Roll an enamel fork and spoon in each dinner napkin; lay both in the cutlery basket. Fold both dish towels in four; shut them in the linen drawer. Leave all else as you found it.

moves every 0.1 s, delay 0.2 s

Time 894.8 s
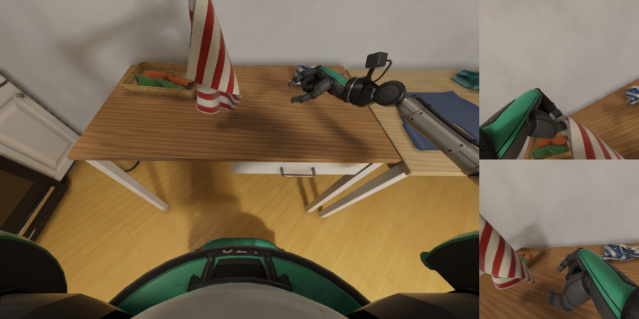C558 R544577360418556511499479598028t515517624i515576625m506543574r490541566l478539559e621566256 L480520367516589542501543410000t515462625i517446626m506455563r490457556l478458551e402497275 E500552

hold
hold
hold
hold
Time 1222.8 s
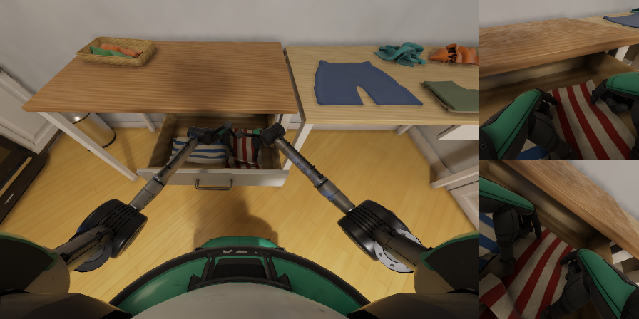C558 R520649357490599494498506600068t515488623i515597625m506544575r490540566l479539560e575596266 L496649365550586496502494400067t515512623i515403626m506456574r490460566l478460559e436596266 E500552

Li499501500
hold
hold
Li499502500
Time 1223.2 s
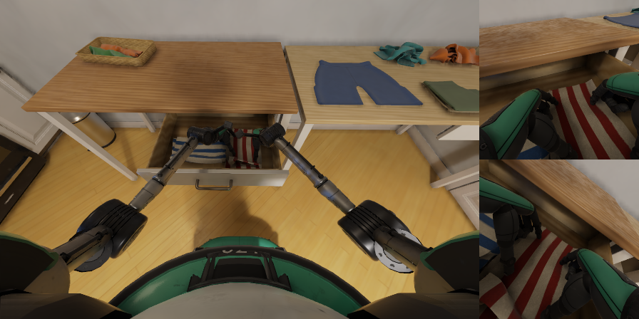C558 R520649357490599494498506600067t515488623i515596626m506544575r490540566l479539560e575596266 L496649365550586496502494400067t515512623i515403626m506456574r490460566l478460559e436596266 E500552

hold
Li499501500
hold
hold
Li499502500
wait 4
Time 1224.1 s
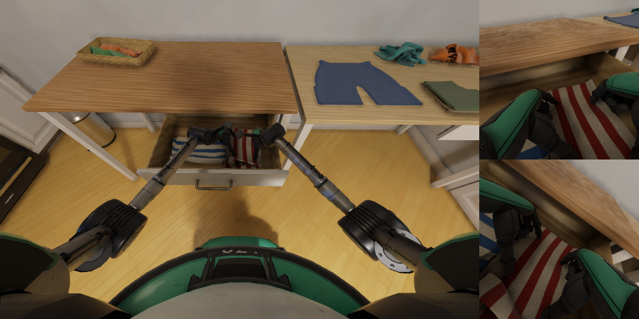C558 R520649357490599494498506600067t515488623i515596626m506544575r490540566l479539560e575596266 L496649365550586496502494400068t515512623i515403625m506456574r490460566l478460559e436596266 E500552

Li499503501
hold
Li499504501
hold
hold
Li499503500
Li499502500
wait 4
Li499503501
hold
hold
hold
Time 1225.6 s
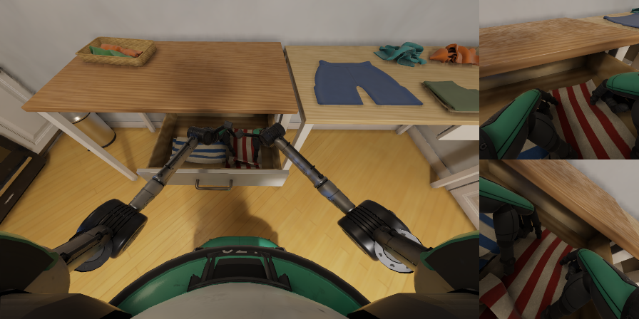C558 R520649357490599494498506600067t515488623i515596626m506544575r490540566l479539560e575596266 L496649365550586496502494400067t515512623i515403626m506456574r490460566l478460559e436596266 E500552

Li499502500
hold
Li499501500
Li499501500
hold
Li499501500
hold
Li499501500
hold
hold
Li499501500
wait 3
L499501499502500499500i499502500
Ri501498501 L497499498505500497500
L496497497507500496500
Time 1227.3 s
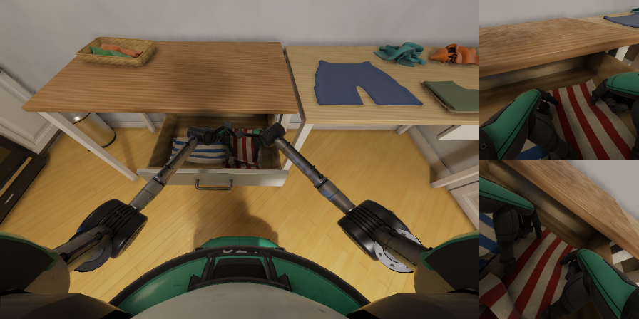C558 R520649357490599494498506600067t515488623i515596626m506544575r490540566l479539560e575596266 L496649365550586497502495400068t515512623i515403626m506456574r490460566l478460559e436596266 E500552

L496494497508500496500
Ri500499500 L498496495i500493499
Ri500500499 L500498493502500499500i501491499
Ri500501499 L500499491i501492498
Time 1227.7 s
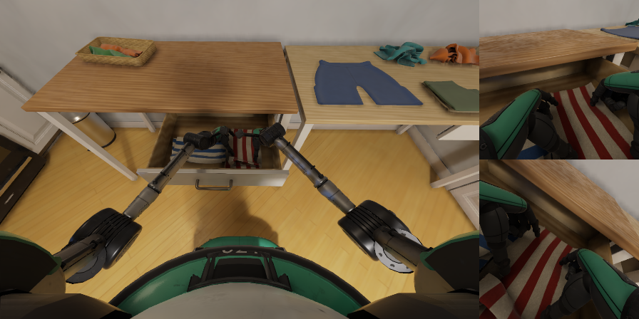C558 R520648357490599494498506600067t515488623i516596627m506544575r490540566l479539560e575596266 L495647364554584505502505400067t515512623i515404626m506456574r490460566l478460559e434598261 E500552

Ri500501500 L499500491
L499499491
L500499491i500496499
L500500490
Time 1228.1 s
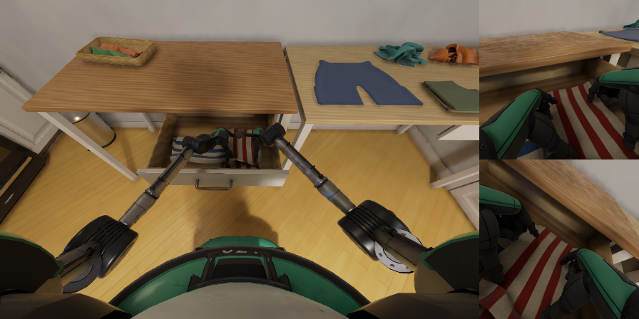C558 R520649357490599494498506600068t515488623i516597626m506544575r490540566l479539560e575596266 L494647360555584506502505400070t515512623i515399625m506456574r490460566l478460559e432599257 E500552

L500500491
L500500491
Ri500501499 L500499491
Ri500502499 L500499491
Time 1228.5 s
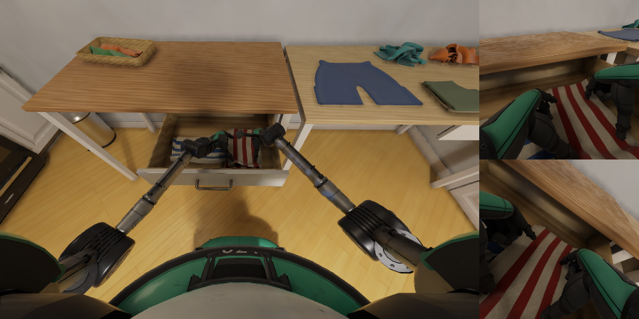C558 R520649357490599494498506600067t515488623i516596626m506544575r490540566l479539560e575596266 L494647356555584506502505400071t515512623i515396624m506456574r490460566l478460559e431600254 E500552

L500498491
L500498491
Ri500501500 L500498490
L500498490
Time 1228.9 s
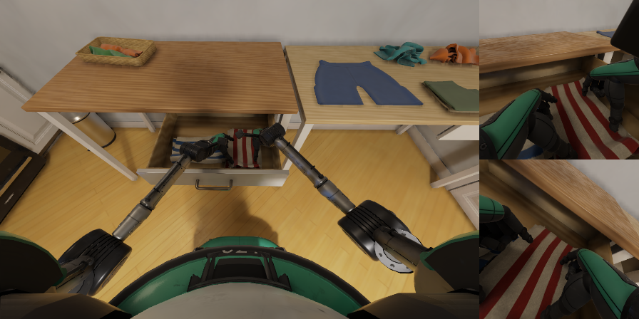C558 R520649357490599494498506600068t515488623i515597625m506544575r490540566l479539560e575596266 L494646352555584506502506400071t515512623i515395624m506456574r490460566l478460559e430601250 E500552

Ri500500501 L499498491
Ri500499500 L499499495
Ri500499500
Ri500500499 L500500500
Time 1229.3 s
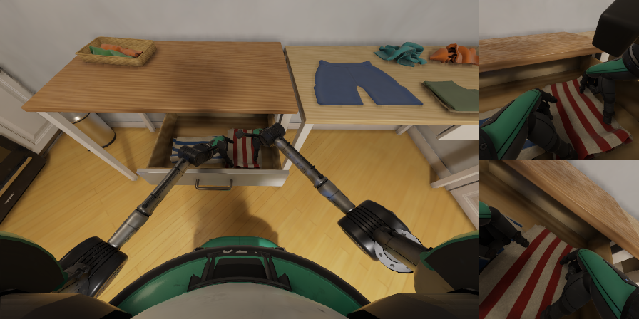C558 R520649357490599494498506600068t515488623i515597626m506544575r490540566l479539560e575596266 L494645348555584506502506400071t515512623i515395624m506456574r490460566l478460559e429602247 E500552

hold
hold
Ri500499501
hold
Ri500498501
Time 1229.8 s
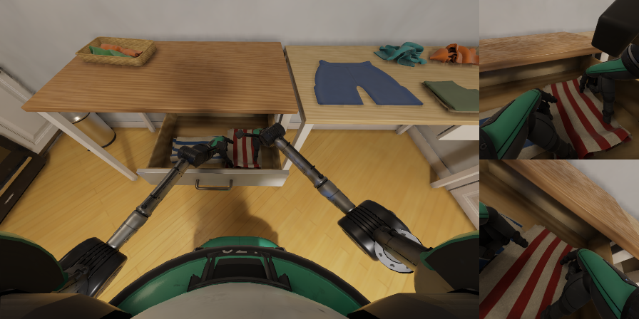C558 R520649357490599494498506600068t515488623i515597625m506544575r490540566l479539560e575596266 L494645348555584506502505400071t515512623i515395624m506456574r490460566l478460559e428601246 E500552

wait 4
Ri501500500
hold
Ri500501500
hold
hold
hold
Ri500502499
hold
Ri500503499
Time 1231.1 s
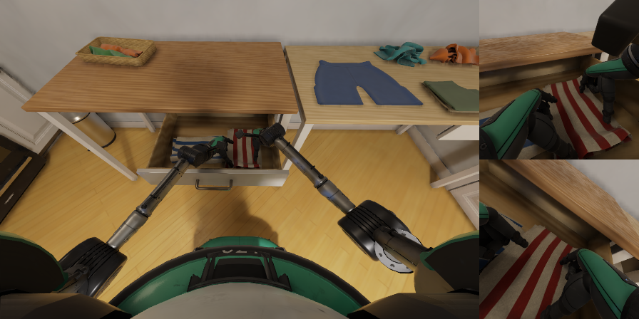C558 R520649357490599494498506600068t515488623i515597626m506544575r490540566l479539560e575596266 L494645348555584506502505400071t515512623i515395624m506456574r490460566l478460559e428601246 E500552

hold
hold
Ri500501500
hold
hold
Ri501500500
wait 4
Ri499500500
hold
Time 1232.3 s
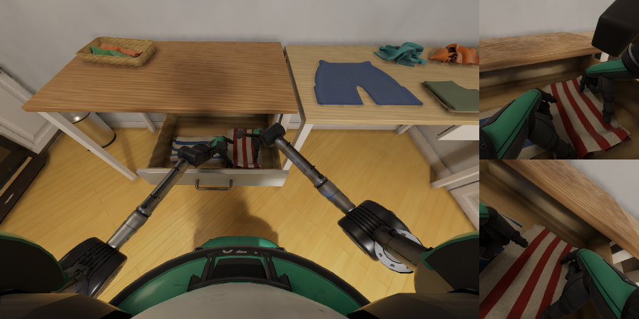C558 R520649357490599494498506600068t515488623i516598626m506544575r490540566l479539560e575596266 L494645348555584506502505400071t515512623i515395624m506456574r490460566l478460559e428601246 E500552

R500497500i500499500 L500495500
R500490499500500500500i500499500 L500489500501500500500
R500485499501500500500 L499485501501500501500
R499482499502500500500i500506499 L499485501501500501500
R500487500i500508498 L499488500
R500494500
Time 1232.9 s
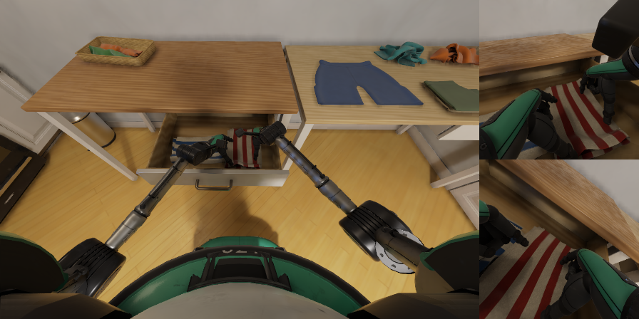C558 R520645357490599494498506600068t515488623i515597626m506544575r490540566l479539560e576596266 L494641348554584506502506400071t515512623i515395624m506456574r490460566l478460559e428601245 E500552

Ri500503499 L500499500
hold
hold
hold
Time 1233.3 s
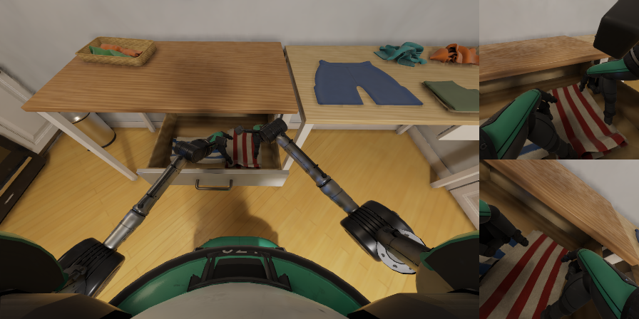C558 R520642357490599495498505600072t515488623i515605624m506544575r490540566l479539560e576596266 L494639348554584507502507400071t515512623i515395624m506456574r490460566l478460559e427601246 E500552

hold
R500492500501500500500t500510502i500491502 L500494500501500500500t500492501i500504501
R500484499t500511502i500490502 L499487501t500486501i500509501
R500479498502500500500t500510501i500491501 L497482501501500501500t500485501i500512501
R499478495503500500500t500506500i500495500e507498500 L494480500502500501500t500488500i500509500
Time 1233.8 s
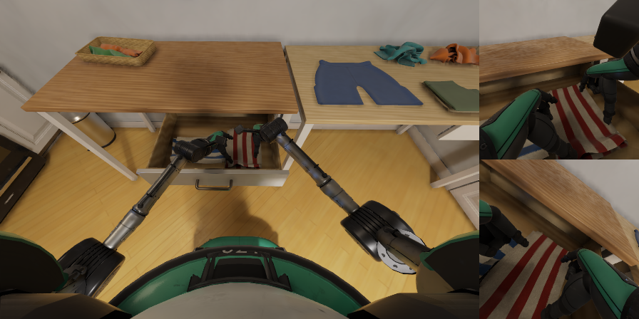C558 R520640357490599496498504600065t516492624i515601625m506544575r490540566l479539560e576596266 L494637348554584507502508400065t515508624i515399625m506456574r490460566l478460559e427601246 E500552

R496477491505500500500t499505500i499496500 L489477499504500502500t500494500i500509499
R494475488507500500500t499506500i499495500 L484474499506500503500t499496500i499504500
R493474485508500501500t500506500i500495500 L481472500507500504500i500504500
R494473483509500501500t500505500i500496500 L479471501507499504500t500494500i500503500
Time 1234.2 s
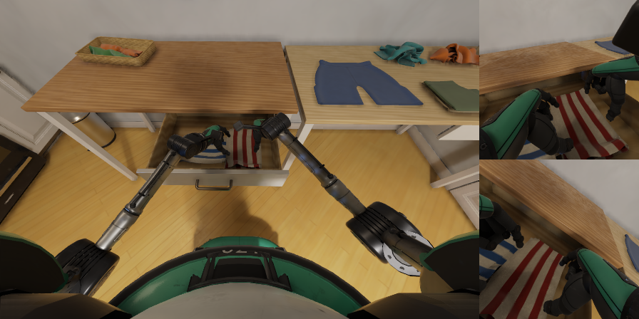C558 R519631354490599502498498600052t515502624i515593625m506544575r490540566l479539560e579596265 L490628348552585511502512401044t516494624i515412625m506456574r490460566l478460559e425600245 E500552

R495475481509500501500t500505500i500496500 L478472501507499504500t500499500i500501500
R494478479508499501500t500505500i500495500 L477474500507499504500t500496500i500504500e480492496
R493484475508499500500t500505500 L476478499506500504500t500502500i500499500
R492490471508500500500t500504500i500496500 L474482499505500503500
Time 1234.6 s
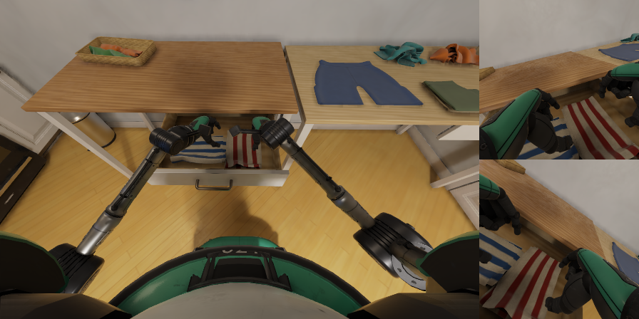C558 R516620348488598514499485599042t515508624i515587625m506544575r490540566l479539560e582597259 L481617349547586520502522402040t515490624i515415625m506456574r490460566l478460559e419598243 E500552

R492495467508500500500t500504500i500495500 L473486500505499502500i500498500
R493497465508500499500t500503500i500495500e509503474 L473488500505499502500
R493498464509500499500t500503500i500495500e509501474 L473489501505499502500
R492499465509500499500t500503500i500495500e507501474 L474490501505500502500
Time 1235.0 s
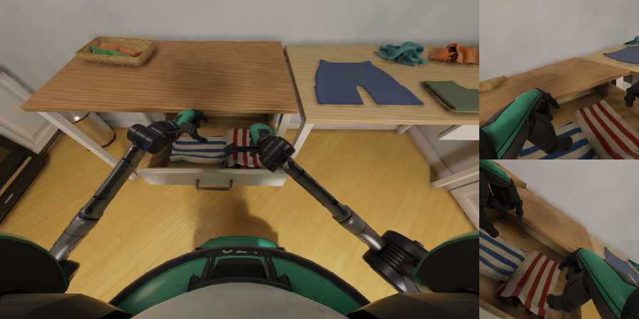C558 R514616336488596526498474597034t515513624i515581625m506544575r490540566l479539560e585599250 L470610349543586527502529404041t515491624i515414625m506456574r490460566l478460559e411594240 E500552

R493501467508500499500t500504500i500495500 L474491501505500502500
R493503469508500500500t500504500i500495500 L474491500505499502500
R494505471507500500500t500504500i500495500 L474492501504499502500
R495507472506501499500t500504500i500494500 L473493501504499503500
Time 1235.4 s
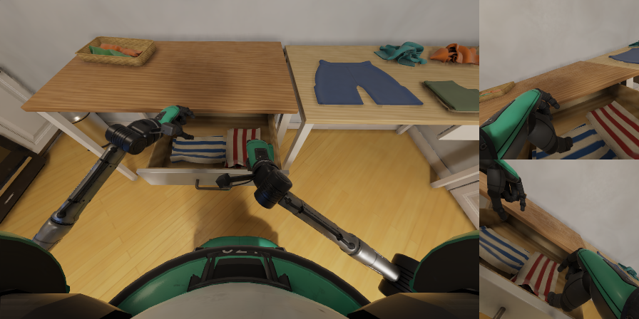C558 R511616322489592538498462593028t515517624i515575626m506544575r490540566l479539560e589600240 L459606349540585534502536407042t515492624i515414626m506456574r490460566l478460559e403590236 E500552

R496508474505501499500t500504500i500494500 L472494502504499503500
R496510476505500499500t500504500i500494500 L472494502504499502500
R497514479506500499500t500504500i500494500e506496486 L473494502504499502500
R499518482506500499500t500504500i500494500 L475494501504499502500
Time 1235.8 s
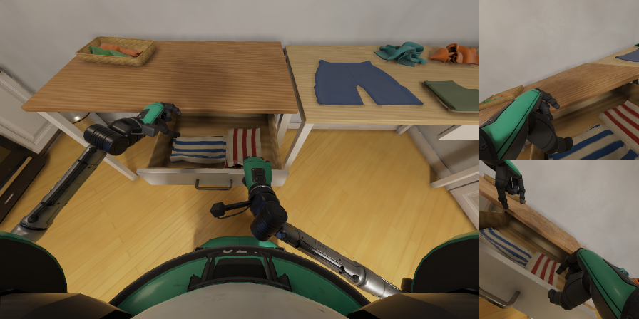C558 R509618311490588546499454589020t515522624i515568626m506544575r490540566l479539560e590599230 L448603350536584539502542409042t515492624i515414626m506456574r490460566l478460559e397585233 E500552

R499523487506500500500t500504500i500494500 L477496501503499501500
R499529491506500500500t500504500i501494500 L478497501
R500535496506500500500t500504500i501494500 L479497500501500500500
R501536499505500500500t500505500i501494500 L482496500501500500500
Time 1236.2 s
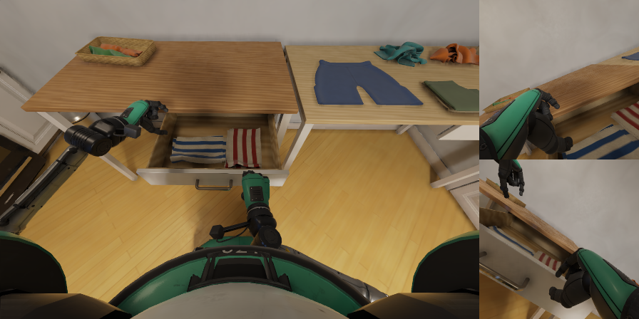C558 R508626305490584553498447584012t515526624i515561626m506544575r490540566l479539560e592598224 L438601351534583544502546411042t515492624i515414626m506456574r490460566l478460559e392579229 E500552

R501524500503500500500t500505500i501494500 L489498500
Rt500505500i501494500 L496499500
R500500500t500505500
Rt500505500i500497499
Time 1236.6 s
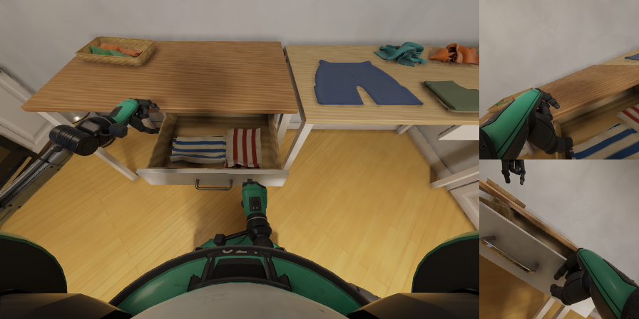C558 R509638304490581558498441581003t515532624i517554626m506544575r490540566l479539560e591598223 L432600350534583545502547412042t515492624i515414626m506456574r490460566l478460559e388573228 E500552

R500500501t500505500
R500503504t500505500
R500507508499500500500t500506500
R500509511t500507500e498502509
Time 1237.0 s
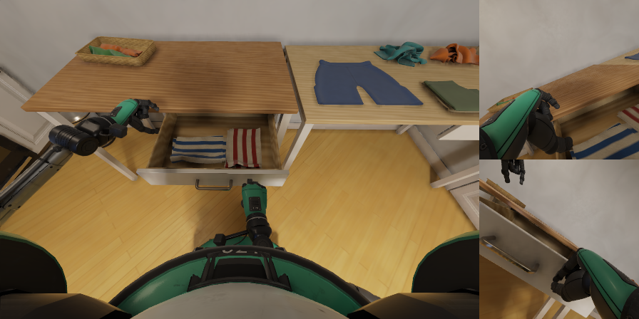C558 R509638305491581558498441581000t515536625i517549625m506544575r490540566l479539560e591598223 L432600350534583545502547412042t515492624i515414626m506456574r490460566l478460559e388573228 E500552

R500508511499500500500t500504499i500501500
R500506511t500502499i500501501
R500505510501500501500
R500503510t501509497i501493498m500500499
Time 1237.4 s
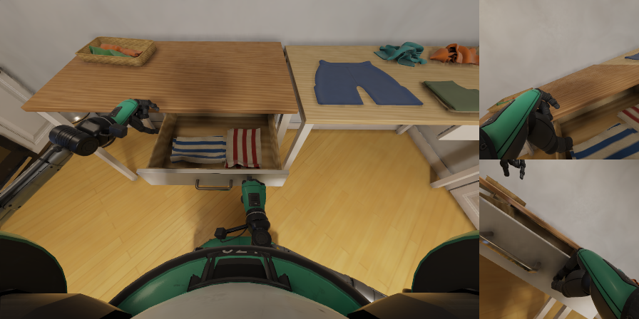C558 R508642309491582557498442582000t515538626i517550625m506544575r490540566l479539560e590599226 L432600350534583545502547412042t515492624i515414626m506456574r490460566l478460559e388573228 E500552

R500503511501499501500t502520492i503482492m500500497r500500497l500500497
R500504512501499500500m500500497l501500497
R500504513502499501500t502518493m500500497r500500497
R500502516503500501500m500500497r500500497l501501498
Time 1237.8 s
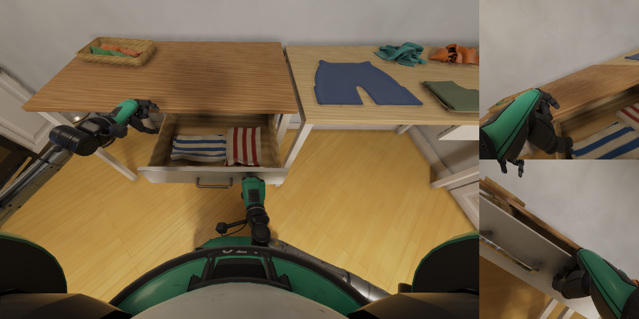C558 R508643313489580559498441581000t515541624i517550625m507543572r490540564l479539558e589600228 L432600351534583545502547412042t515492624i515414626m506456574r490460566l478460559e388573228 E500552

R501501520503500501500m500500497r500500497l500500498
R500502522503499500500m500500497r500500497l500500498
R500502522504499500500m500500497r500500497l500500498
R500502521504499501500m500500497l500501498
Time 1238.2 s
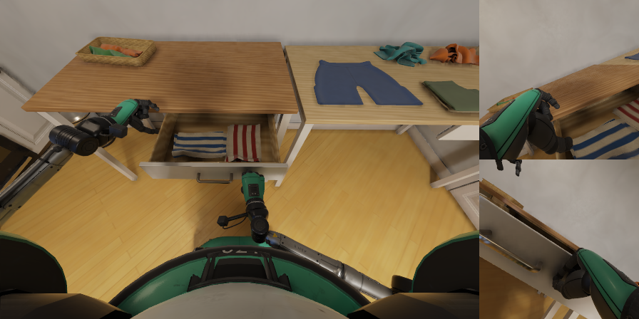C558 R508644320488578562499437578000t514541624i518549625m507543568r490540561l479540555e588600231 L432600351534583545502547412042t515492624i515414626m506456574r490460566l478460559e388573228 E500552

R500501521504499501500m500501498r500501497l500501498
R501501522504500501500i502484493m500501498l500501498
R500502522504500501500l500501498
R500502522504500500500m500501499r499501499
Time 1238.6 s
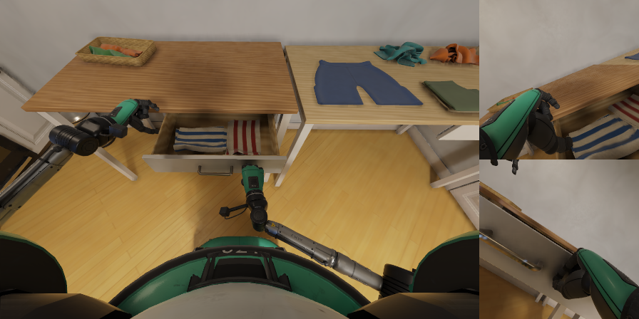C558 R508644328487574566498433574000t514540624i518549625m507543564r490541558l479541553e586601236 L432600351534583545502547412042t515492624i515414626m506456574r490460566l478460559e388573228 E500552

R499501522504499500500m500501499l500501499e495500516
R500501521504499500500t503516494i502486494r499502499e495500517
R500501521504500501500t503515495i502487495
R501501521504500501500m500500501r500501500
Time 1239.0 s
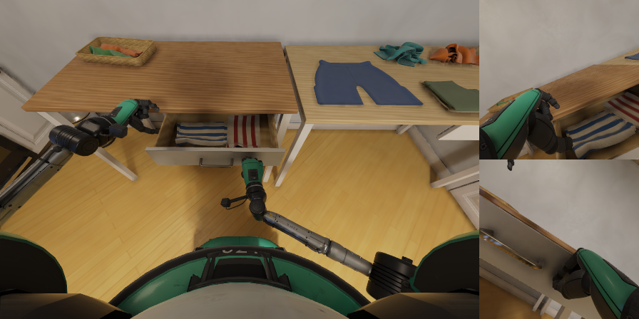C558 R508645337486570570498429570000t514540624i518548625m507545563r490542556l478542551e583602241 L432600351534583545502547412042t515492624i515414626m506456574r490460566l478460559e388573228 E500552

R501501521504499501500t502509497i500493497r500500501l501499501
R500501521504499500500t501502499i494503501m500499504r500499504l501498503
R501500523503500500500t505513495i498491495m500499504
R501500524502500500500t506502500i498505502l500499503
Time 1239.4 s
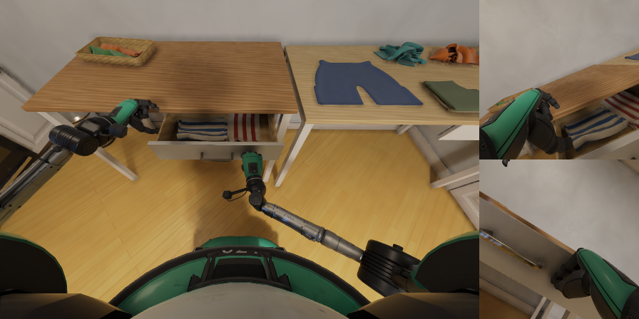C558 R508645345484565574498425566000t510542624i520543623m507545564r490542557l478541551e581602247 L432600351534583545502547412042t515492624i515414626m506456574r490460566l478460559e388573228 E500552

R502501524502500500500t506505499i499503501m500500503r500499503l500500503
R501501524502500500500t507508498i501497498r500500501l500500501
R501500525502500501500t507509498i500498499m500500501
R500501524502500501500t507510497i500497499m500500499r500500499
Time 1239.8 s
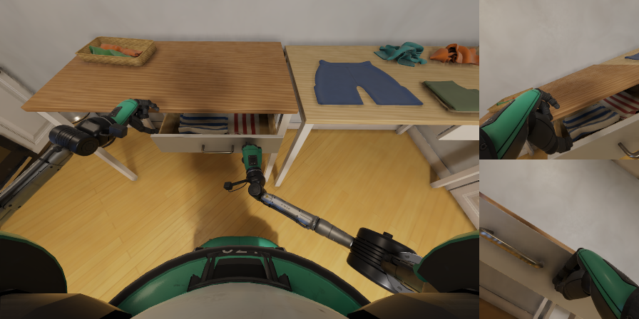C558 R508645355484563576498423563000t508540624i518544623m507544568r490541561l478540555e577601253 L432600350534583545502547412042t515492624i515414626m506456574r490460566l478460559e388573228 E500552

R499500523502500500500t507507498i500497499
R500500524502500500500
R500500524502500500500t507502500i499504501m500500502r500500501l501500501
R500501524502500500500t507508499i500497499m500500501
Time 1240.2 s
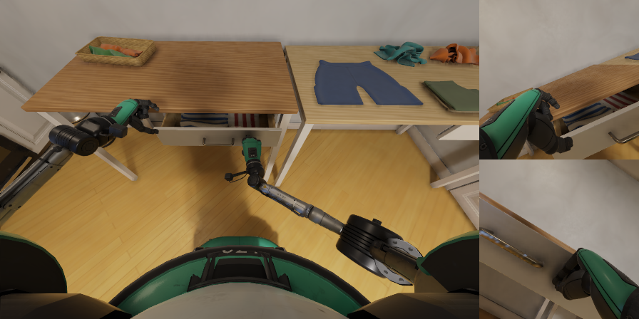C558 R508646364484560578499421561000t508541623i518543623m507544568r490541561l478540555e573600259 L432600350534583545502547412042t515492624i515414626m506456574r490460566l478460559e388573228 E500552

R500501524502500500500
R500501524502500500500t507509498i500498500
R500501523t507507498i500497499r500500499l500500499
R500501518501500500500
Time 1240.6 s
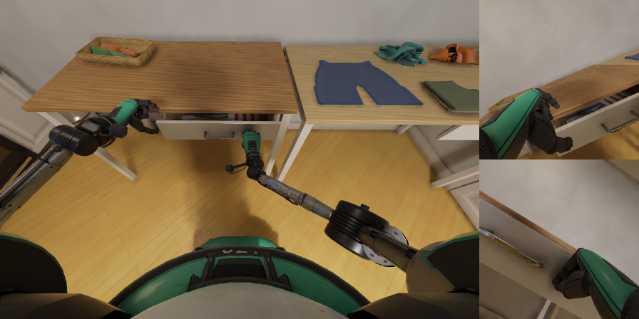C558 R508646374483558580499419558000t508541624i518543623m507544569r490541562l479540556e567597267 L432600350534583545502547412042t515492624i515414626m506456574r490460566l478460559e388573228 E500552

R499500513i501496498
R500500510t507501500i499506502m500500501r500500501l500500501
R500500509t507507498i500497498
R500499510
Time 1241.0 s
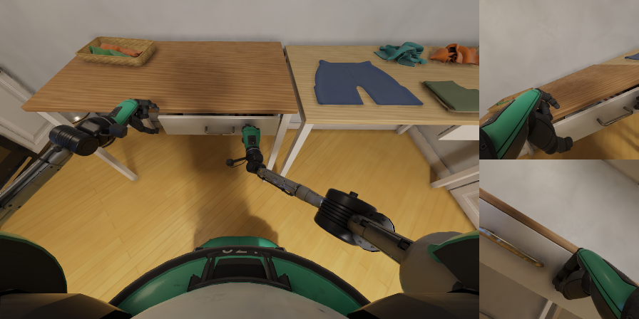C558 R507646381483557581499418557000t508540624i518543623m507544569r490541561l478540555e561594273 L432600350534583545502547412042t515492624i515414626m506456574r490460566l478460559e388573228 E500552

R500499510t507509498i500499500m500500499l501500500
Rt507508498i500497499r500500499
hold
Rt507502500i499504501
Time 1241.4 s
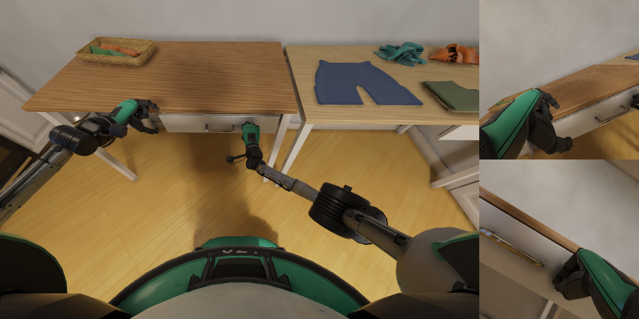C558 R507646385483557581499418557000t508541623i518543623m507544569r490541562l479540556e558592276 L432600350534583545502547412042t515492624i515414626m506456574r490460566l478460559e388573228 E500552

Rt507507499i501496499m500500501r500500501l500500501
Ri500499500
Rt507509498i500497499m499500500r500500499l500500499
R500501501t507507498i500496498m500500499
Rt507499501i499507502m500500501r500499500l501500500
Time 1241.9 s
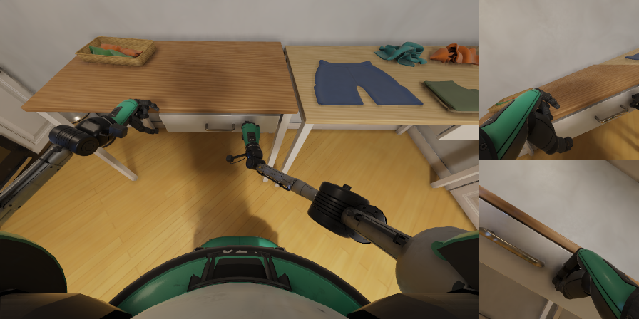C558 R507646385483557581499418557000t508541624i518544623m507544570r490541562l479540556e557592276 L432600350534583545502547412042t515492624i515414626m506456574r490460566l478460559e388573228 E500552

Rt508506498i501496498
Rm500500501r500500501l500500501
Rt507509498i500498500m500500499r500501500
Rt507507499i500496499r500501499l500500499
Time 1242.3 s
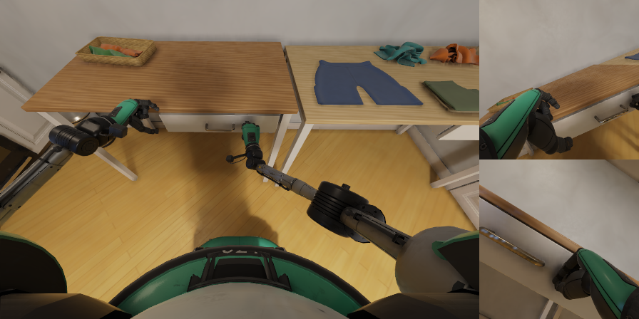C558 R507646385483557581499418557000t509541624i518544623m506544570r490540562l479540556e557592276 L432600350534583545502547412042t515492624i515414626m506456574r490460566l478460559e388573228 E500552

R500500501500499500500
R501500503499497500500
R501500504498496500500t507507498
R501501505497496501500
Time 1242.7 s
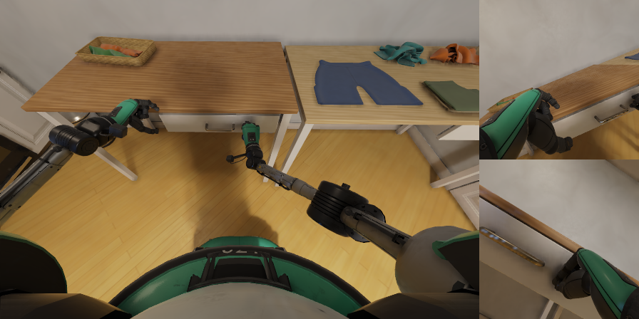C558 R507646385483557580498418558000t508541624i518543623m506544569r490541561l479540555e557592277 L432600351534583545502547412042t515492624i515414626m506456574r490460566l478460559e388573228 E500552

R501501506497496501500
R502502506497496500500
R502501505498497500500
R501501505498498500500
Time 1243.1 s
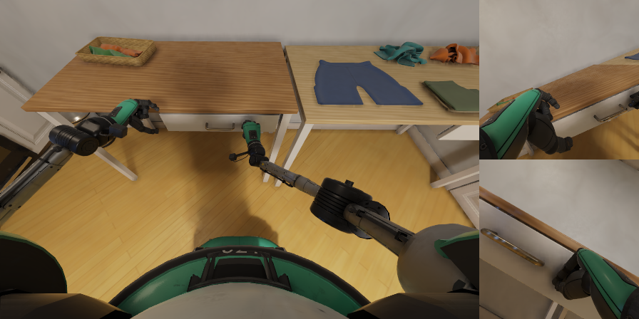C558 R507647387478560577495420560000t508541624i518543623m506544569r490541561l479540555e558590278 L432600351534583545502547412042t515492624i515414626m506456574r490460566l478460559e388573228 E500552

R501500505
R501501505499499500500
R501501504499498500500
R501501504
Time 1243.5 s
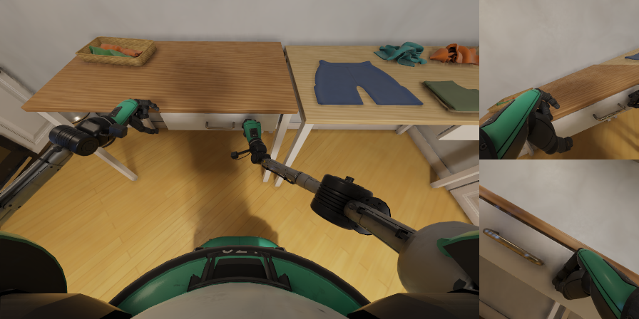C558 R508647388476561575494422562000t508541624i518543623m506543569r490541561l479540555e558589280 L432600351534583545502547412042t515492624i515414626m506456574r490460566l478460559e388573228 E500552

R501500504499499500500
R501500505499499500500
hold
hold
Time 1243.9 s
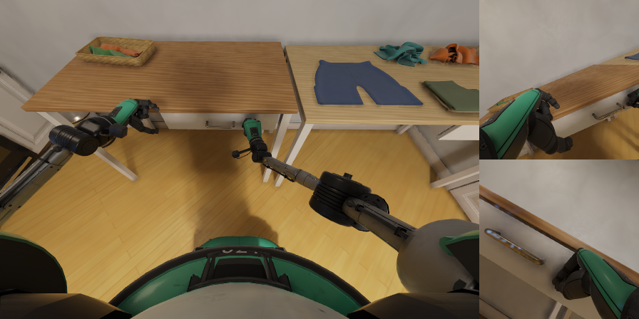C558 R508647390474562574492422562000t508541624i518543623m506543569r490541561l479540555e557588281 L432600350534583545502547412042t515492624i515414626m506456574r490460566l478460559e388573228 E500552

hold
hold
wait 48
R502499489498499501500t507506499i500499500
R503496475t506493502i498513504m500500502r500499502l500500501
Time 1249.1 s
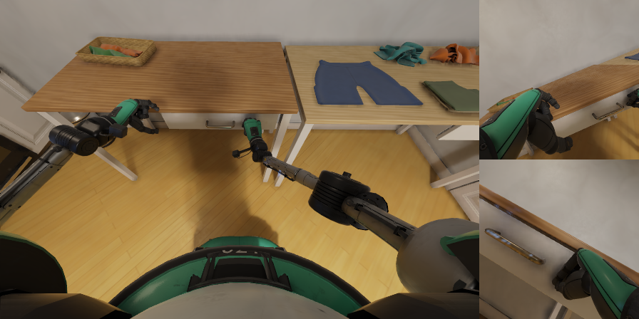C558 R508647390474562574492422562000t508541624i518543623m506543568r490541561l479540555e557588282 L432600351534583545502547412042t515492624i515414626m506456574r490460566l478460559e388573228 E500552

R506493466497499502500t506473502i497536505m500500504r500500502l500500502
R507489465497499502500t505463501i496545503m500500505r500500502
R511486468496499502500t503470499i499533499r500500502l500500502
R513483472495499502500i500518497r500500502l500500502
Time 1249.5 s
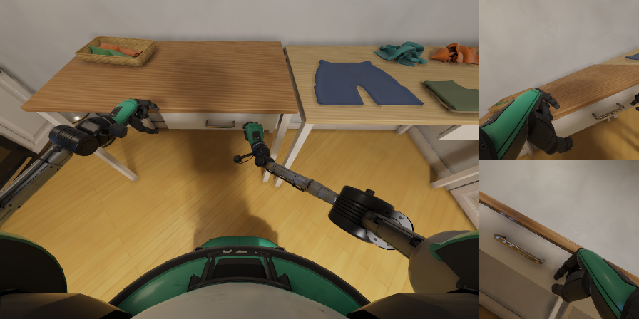C558 R509645380473564572493424565013t513526626i516565628m506543571r490541563l478540557e569593274 L432600350534583545502547412042t515492624i515414626m506456574r490460566l478460559e388573228 E500552

R515480476494499502500r500500502
R515478478494499502500r500500502e533495481
R516477479494499503500r500499501e534490486
R517477479493499503500l501499501
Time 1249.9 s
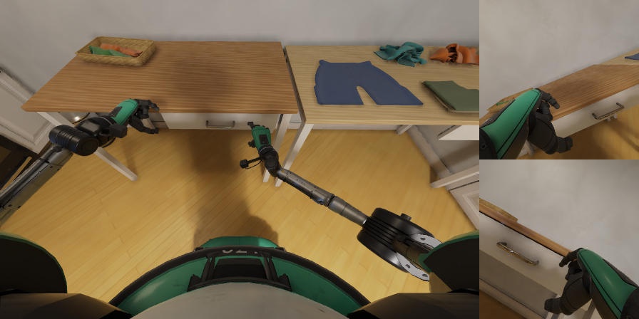C558 R515638368470569566494429570049t515503624i515591625m506543574r490541565l478540559e584595262 L432600350534583545502547412042t515492624i515414626m506456574r490460566l478460559e388573228 E500552

R517477481493499502500
R516477483493499502500
R516476485493499502500
R517474487493500503500
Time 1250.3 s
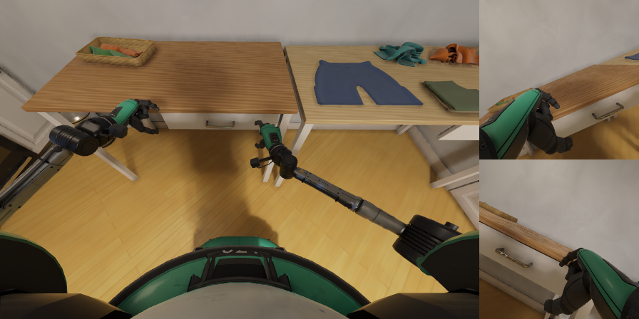C558 R522629360467574559495436577049t515503624i515591625m506543574r490540566l479539560e598590257 L432600351534583545502547412042t515492624i515414626m506456574r490460566l478460559e388573228 E500552

R518472489493500503500
R519471491493500502500
R519470491494499502500e527467501
R518471490494499503500
